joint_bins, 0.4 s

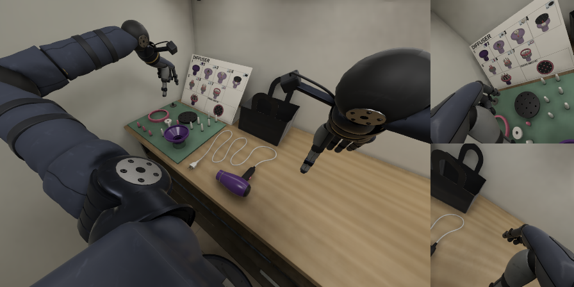R joints 113 7 -84 107 -102 98 -82, 435 76 235, 0 0 -100, 100 0 0, 96, tips 15 -12 123, 21 106 124, 4 106 125, -13 107 122, -28 104 102. L joints 53 117 -45 98 92 -64 26, 361 653 230, 0 1 -100, -82 -57 -1, 71, tips 15 12 123, 15 -105 124, 6 -44 75, -10 -40 67, -22 -39 60. Torso joints 580. Base. Head 49 44. Camera 104 62 495, 47 54 -70, 76 -65 0

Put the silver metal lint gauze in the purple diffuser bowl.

128 128 128 128 128 128 128 255 128 128 128 128 128 128 128 128 128 128 128 128 128 128 128 116 107 130 99 111 136 101 108 128 112 129 128 145 129 128 128 128 128 128 128 128 128 128 128 128 128 128 128 128
